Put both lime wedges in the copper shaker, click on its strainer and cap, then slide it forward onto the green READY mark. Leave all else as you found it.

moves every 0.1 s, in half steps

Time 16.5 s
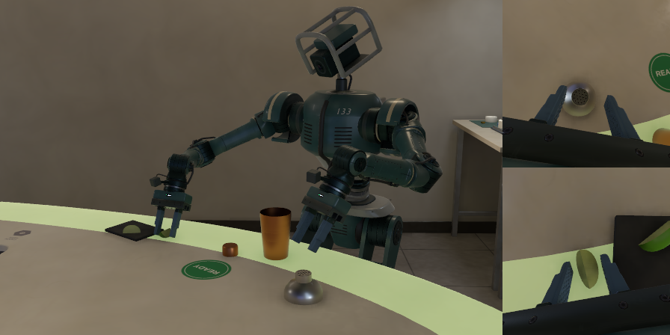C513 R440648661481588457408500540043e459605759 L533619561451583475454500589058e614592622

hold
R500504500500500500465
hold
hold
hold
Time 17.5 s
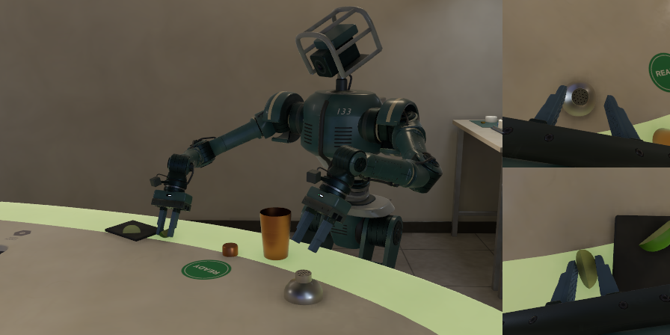C513 R440648661481588457408500539027e459605759 L533619561451583475454500589058e614592622

R508460497504496499500
R534444483506494497500
R562442469508494497500
R577446461510494499500
R583450456508492499500
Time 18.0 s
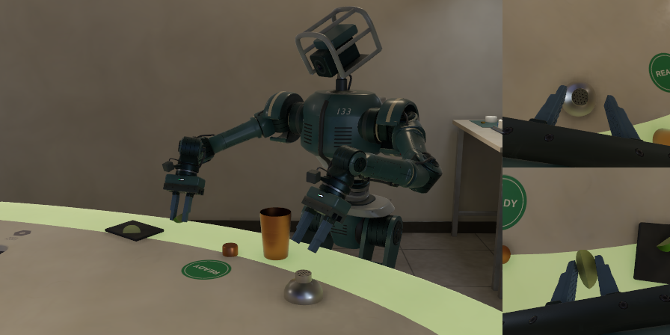C513 R454633653485591462406499534027e459601750 L533619561451583475454500589058e614592622

R585454456508492497500
R585454458508492497500
R585452456508494497500
R585454456508494497500
R585454458508492499500
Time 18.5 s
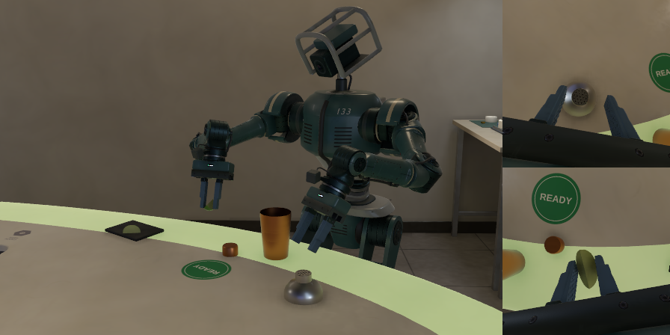C513 R477620641490594468404499528027e465595730 L533619561451583475454500589058e614592622

R585454458508492499500
R585452456508492497500e546470429
R585454456508492497500e554468428
R587458455508492497500
R589466455506494497500
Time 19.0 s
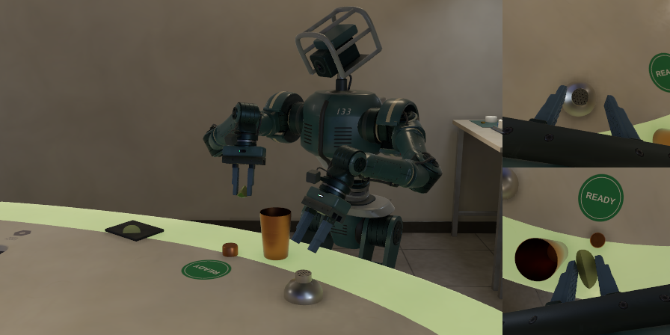C513 R501608629494597475402500520027e478585710 L533619561451583475454500589058e614592622

R588478453506494499500
R585488456506492499500
R566498466506494497500
R543502478
R521502489500498500500
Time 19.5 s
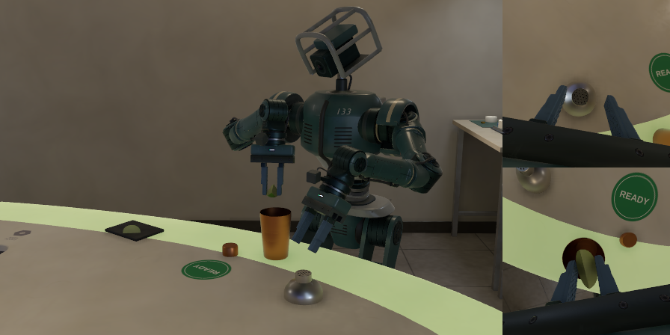C513 R519606620496598479401500516027e495578698 L533619561451583475454500589058e614592622

hold
R500500498500500500500
hold
hold
R502518502508500499500
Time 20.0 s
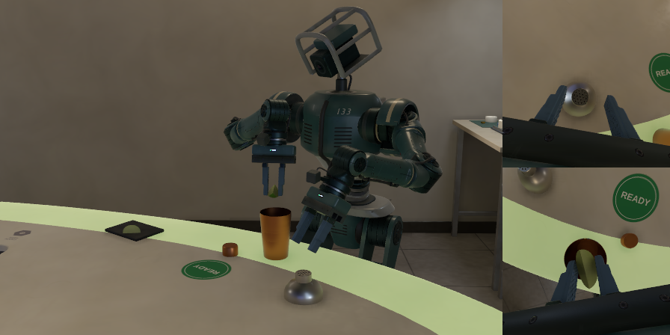C513 R519606620496598480401500515027e496578698 L533619561451583475454500589058e614592622

R503538506516500498500
R503560506523500495500e526500486
R505574505527500494500
R503580504520500497500
R500580502508500499500
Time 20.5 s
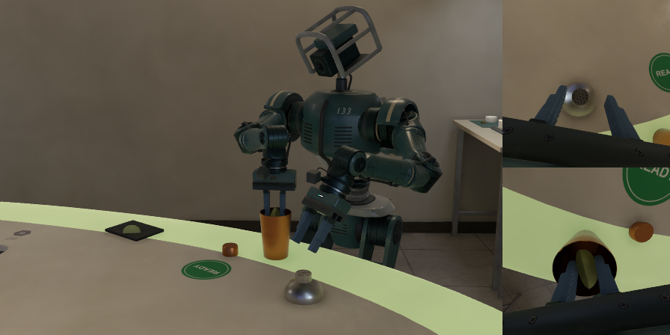C513 R520625621500600499401500515027e503580695 L533619561451583475454500589058e614592622

R498566500502500500500
R498546500500500500514
R502524500500500500506
hold
hold
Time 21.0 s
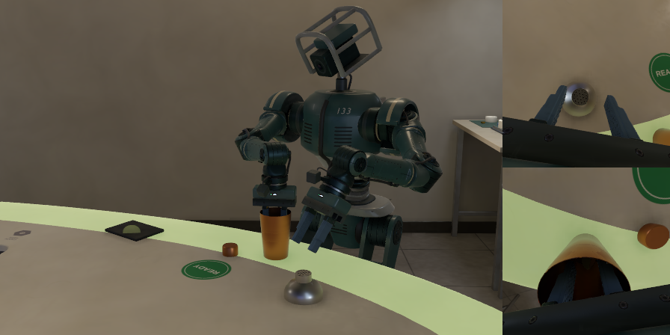C513 R520634621500600500401500515033e504585695 L533619561451583475454500589058e614592622

hold
hold
R498478500
R498452500
R500426500498500500500
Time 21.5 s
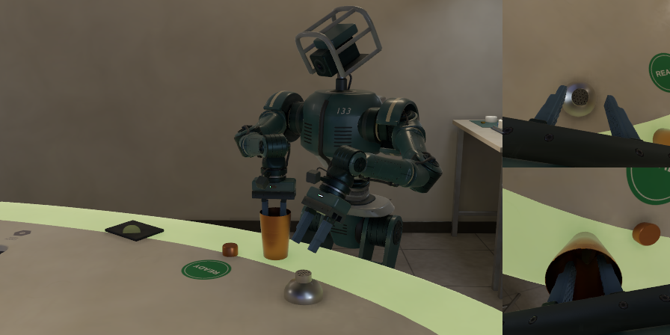C513 R520627621500600500401500515033e504582695 L533619561451583475454500589058e614592622

R502410500494500503513
R498406498482504505500
R490412499475508506500
R465436511479518507500e450492521
R441464523487528508500
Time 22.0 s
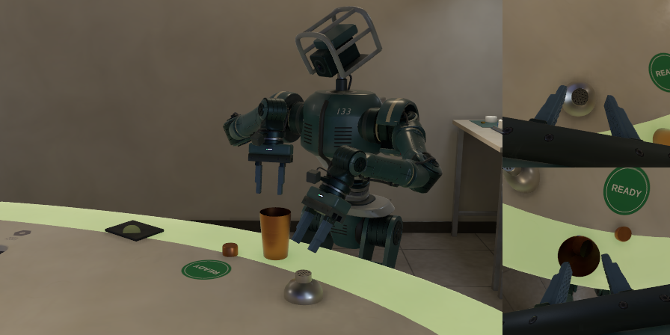C513 R515605623493598484403498526046e495574698 L533619561451583475454500589058e614592622

R420496534491530509500e435506538
R411516541493530509500e426504549
R405526544493532507500e431514552
R405526544493532507500
R405526544493530509500
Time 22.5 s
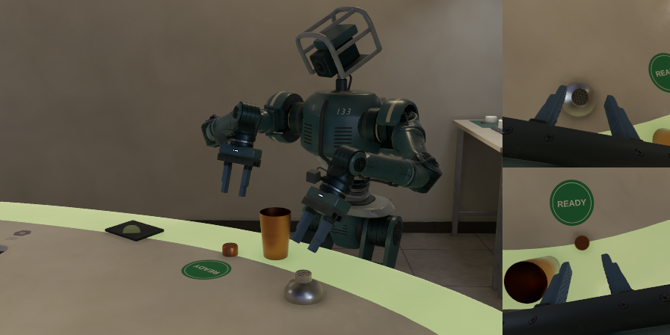C513 R489609634480596480416494553046e477578711 L533619561451583475454500589058e614592622

R405526544493530509500
R407524544491532509500
R407524544491532509500
R405524544493530509500
R405524544493530507500
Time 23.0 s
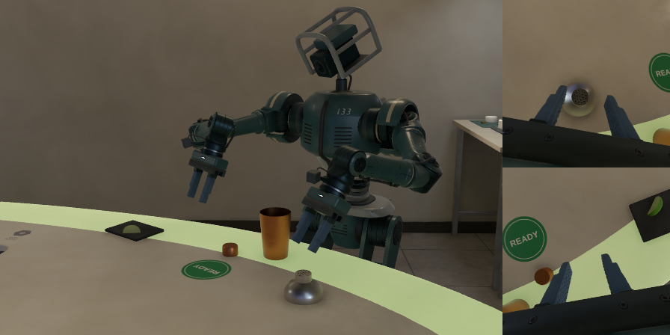C513 R463616646466592481436492576046e465583726 L533619561451583475454500589058e614592622

R405524544491532507500
R407524545491532509500
R407526545493530509500
R406524546493530509500
R406524546491532509500
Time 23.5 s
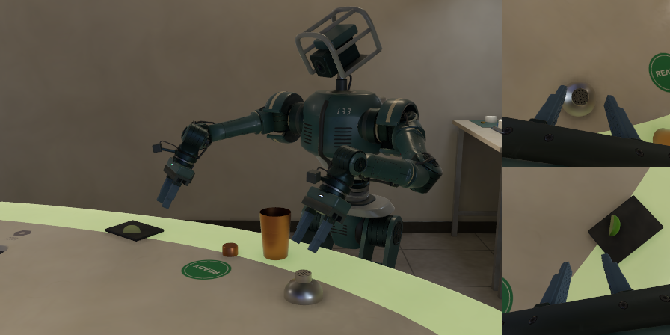C513 R437623658453587486462495592046e458586740 L533619561451583475454500589058e614592622

R407522545491532509500
R411522543491530509500
R417522540493526507500
R436516533495520507500
R457510522495514505500
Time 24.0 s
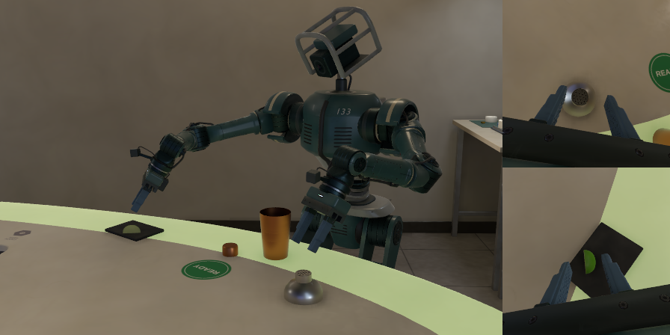C513 R416629669445583492485499599046e456589748 L533619561451583475454500589058e614592622

R477506511498508502500
hold
hold
hold
hold
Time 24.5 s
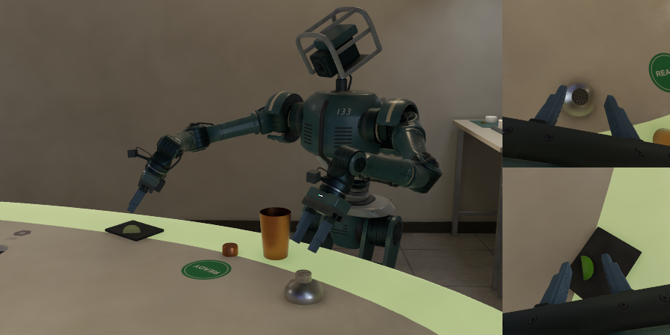C513 R414629670444583494488499599046e456589748 L533619561451583475454500589058e614592622

hold
R502498500
hold
R500500500
hold
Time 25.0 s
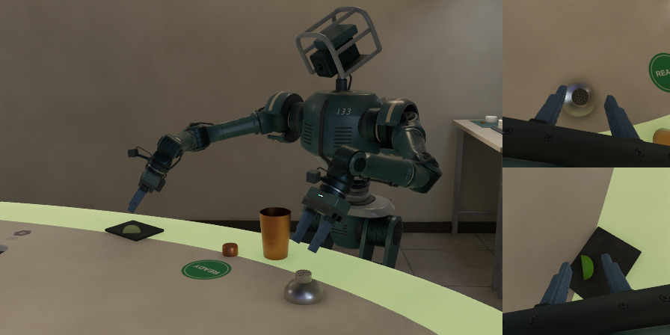C513 R414629670444583493488499599046e456589748 L533619561451583475454500589058e614592622

hold
R498518498500502500500
R493538497500504500500
R491558495500504500500
R491566495498504500500
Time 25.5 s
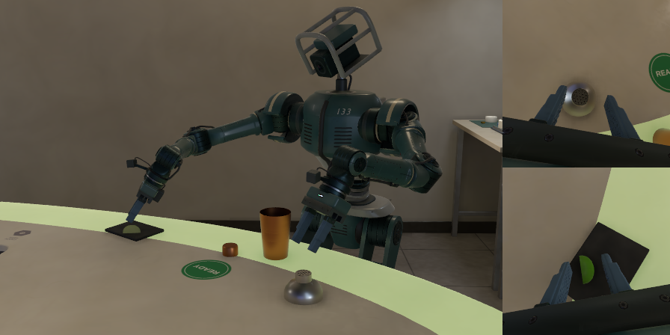C513 R413639669444583495490499600046e457592747 L533619561451583475454500589058e614592622

R495556497
R498538498
R500520500
hold
hold
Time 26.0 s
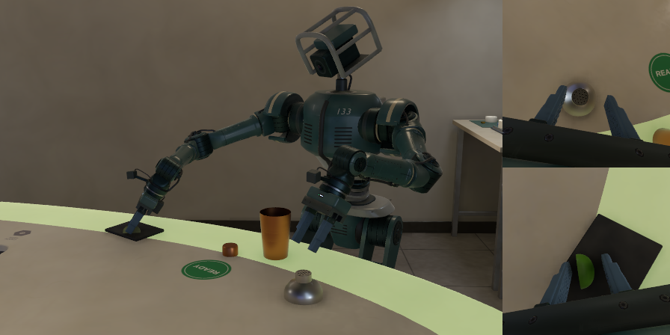C513 R412645669444582495491500600046e459595746 L533619561451583475454500589058e614592622

R502504500502500500462
hold
hold
hold
hold
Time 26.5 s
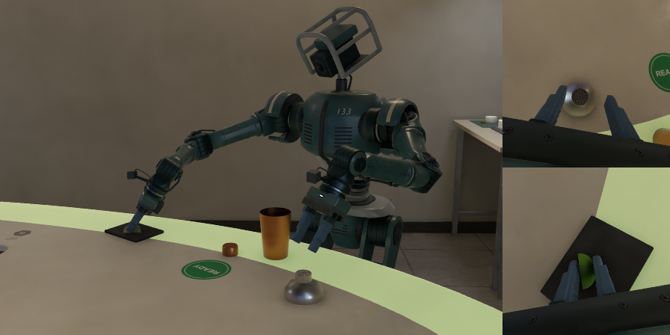C513 R412645669444582496491499600021e459595745 L533619561451583475454500589058e614592622

hold
hold
hold
R502484498500492498500
R507464495501484496500
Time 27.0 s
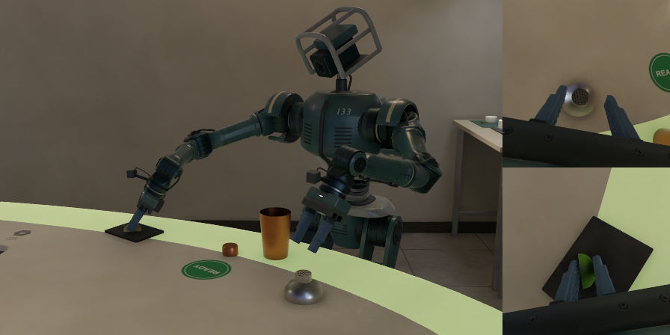C513 R413643669445583493487499599021e458595746 L533619561451583475454500589058e614592622

R528452486505476495500
R555454474507470495500
R572460464507466495500
R581466460507466495500
R587468457507466493500
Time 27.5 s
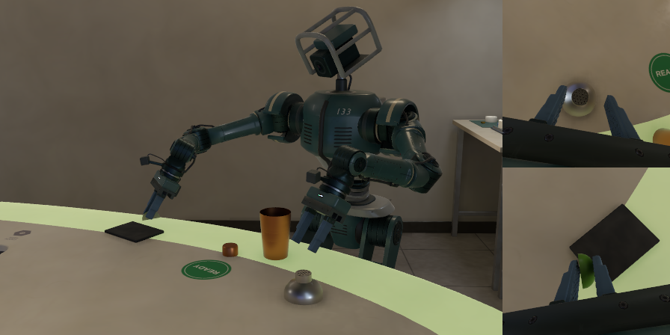C513 R430632660452586483458494591021e457591745 L533619561451583475454500589058e614592622

R587470457509466493500
R587468457509466495500
R587470459507466495500
R587470459507464493500
R585468460507464493500
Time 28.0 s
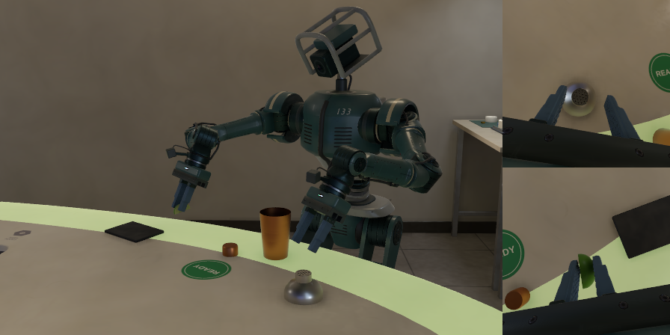C513 R454623649464590476430492571021e460587736 L533619561451583475454500589058e614592622

R587468459507466493500
R587470459507466493500
R587470461507466495500
R587468459507466495500
R587468459507464493500
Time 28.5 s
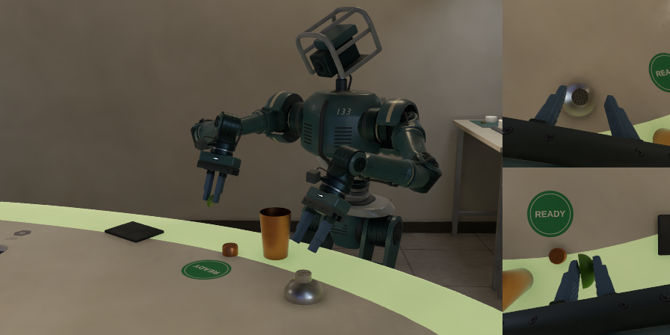C513 R479614638478594473411492544021e467582723 L533619561451583475454500589058e614592622

R587470461507464493500
R587470461507466493500
R587470461507466493500
R587474461507466495500
R587480461507466495500
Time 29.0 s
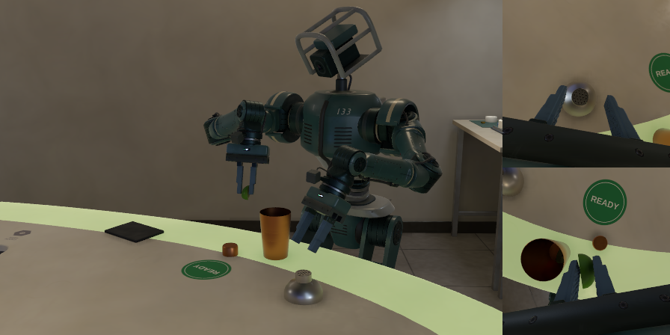C513 R503607627493597475401496512021e479576709 L533619561451583475454500589058e614592622

R586490464505466495500
R580498466505468495500
R563500473505476495500
R544502480503484495500
R521502489500492498500
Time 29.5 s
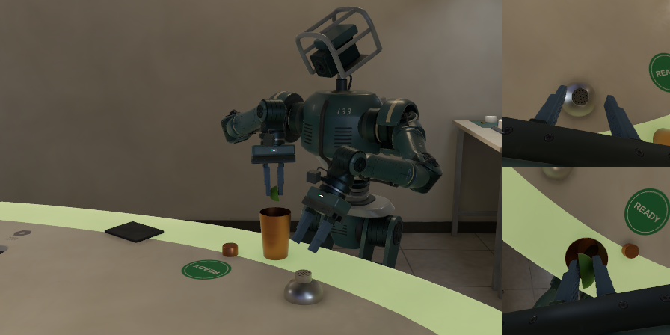C513 R520606620502598480401500488021e493573699 L533619561451583475454500589058e614592622

hold
R500500500
hold
R500504500502500500500
R500516500508500501500
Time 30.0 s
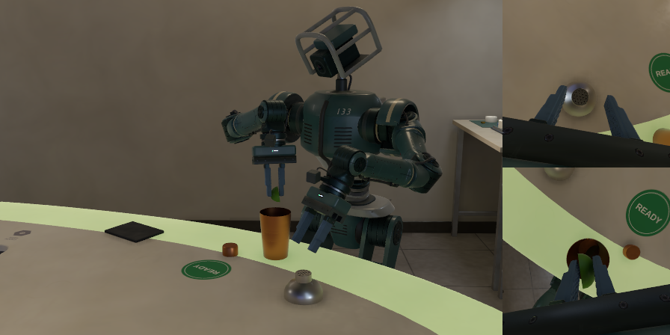C513 R520607619502598480401500488021e493573699 L533619561451583475454500589058e614592622

R498532500514500502500
R498552500521500503500
R498568500527500502500
R500576500521500503500
R500574500510500503500
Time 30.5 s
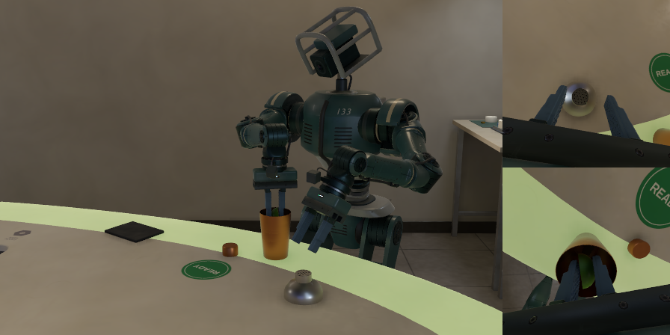C513 R520624620500600499401500488021e504576694 L533619561451583475454500589058e614592622

R498560500
R498542500500500500515
R500522500500500500507
R500508500
hold
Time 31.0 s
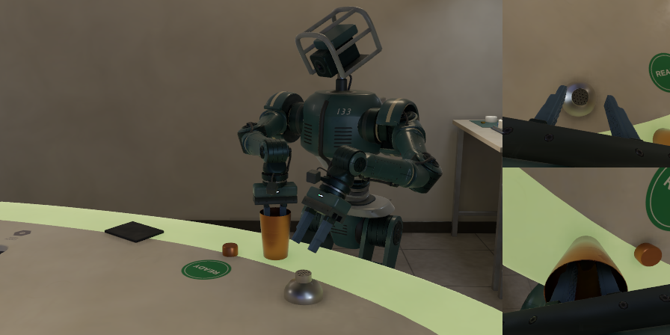C513 R520632620500600500401500488028e506580694 L533619561451583475454500589058e614592622

hold
hold
hold
hold
R500480500 L497520496
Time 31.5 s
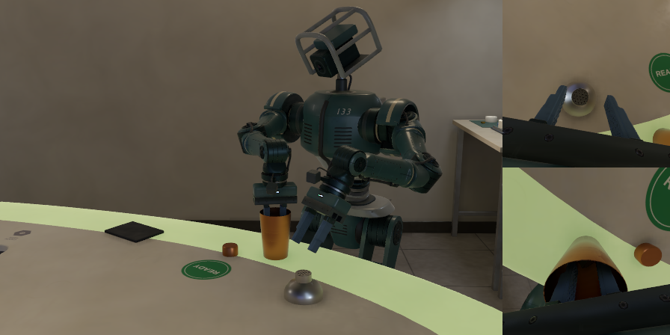C513 R520631620500600500401500488028e506580694 L533620561451583475454500589058e614592622

R500458500 L495542493
R500434500496500501500 L493562491
R500420498492500499535 L492570489500502500500
R494420499483500496500 L495562493
R482434503473496496500 L498544498
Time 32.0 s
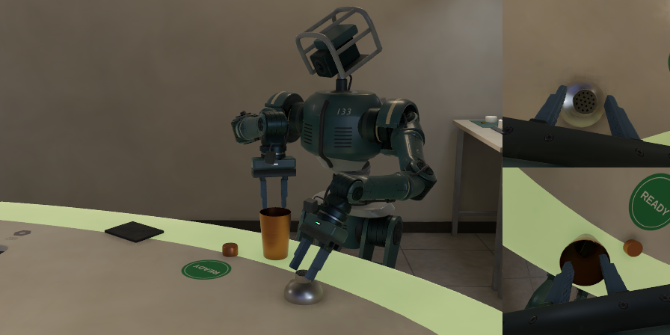C513 R519612619501599490401500488044e501573695 L531636558451583476455500589058e611597624

R454454515471492494500e407512545 L500522500
R427476527475490493500e403528558 L500506500500500500460e500502500
R417504530475488493500 L500500500500500498460e496502501
R421528527475486493500 L500500500500500498460
R431550524475486493500 L500500500500500500460
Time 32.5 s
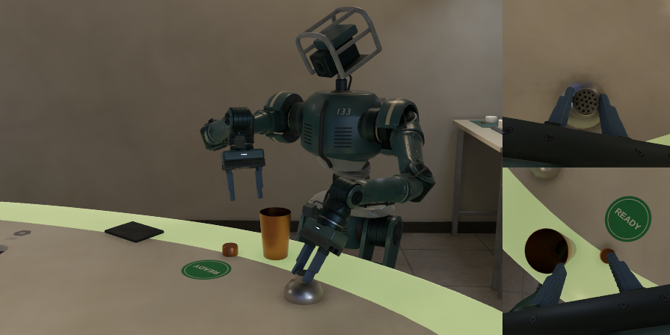C513 R499612626509593465403501477063e476581712 L531638559451584475455500590037e611599624

R440564521475486495500 L502500500500500500463
R450568517477488495500
R460566514481490495500
R471552508485492496500
R480536505490494497500
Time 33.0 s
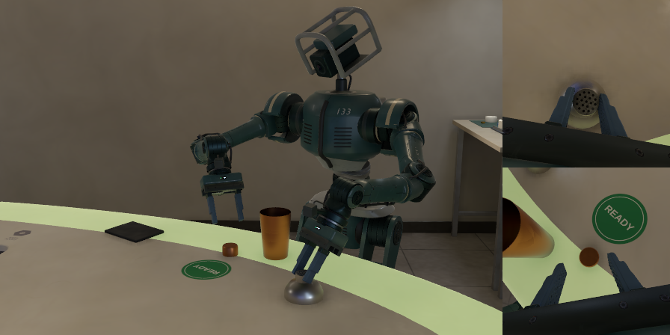C513 R488628630517585450406500467063e466596729 L531638559451584475455500590036e611599624

R490518503
hold
R500500500
hold
L498496502
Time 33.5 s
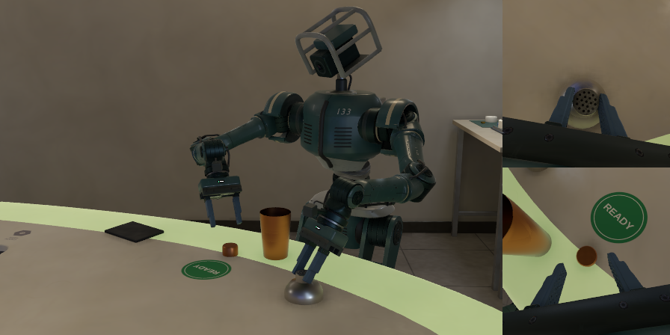C513 R488630630518584449406500466063e465597731 L531638559451584475455500589036e611599624

L499480504500504500500
L499458508500510500500
L500440530500516500500
L498430555500520500500
L498432573500522500500
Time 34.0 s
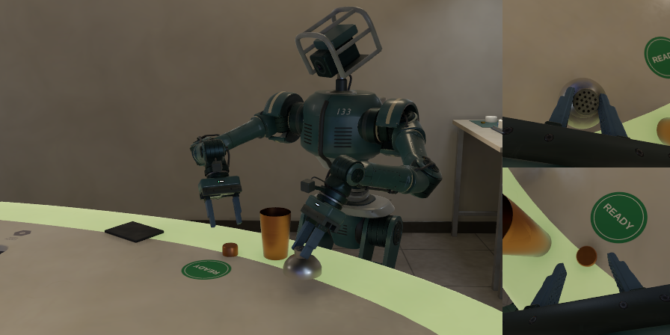C513 R488630630518584449406500466063e465597731 L531624567448584481467501595036e615595623

L497434581502524500500
L498436583502524500500
L496436585502524500500
L496436585500524500500
L496438587500524500500
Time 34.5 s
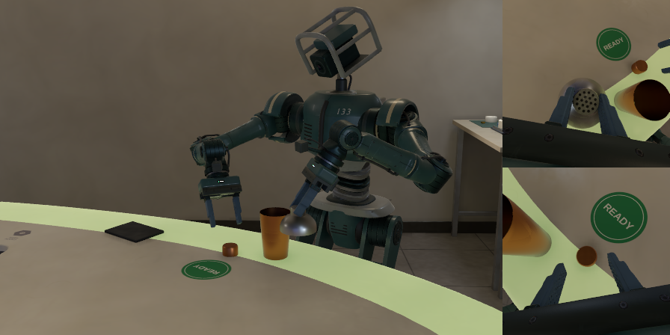C513 R488630630518584449406500466063e465597731 L530606590446584493489501599036e621592622

L499448591502524500500
L497460595502524500500
L496480598500524500500
L495500594500524500500
L498512571502518500500
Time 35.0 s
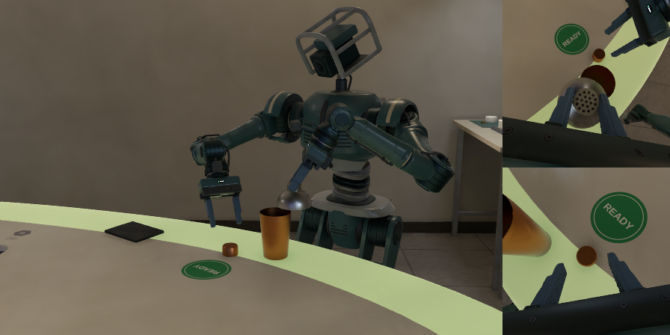C513 R488630630518584449406500466063e465597731 L529600615446584505511501599036e622592622

L499514547502512500500e499518504
L499510524
hold
hold
hold
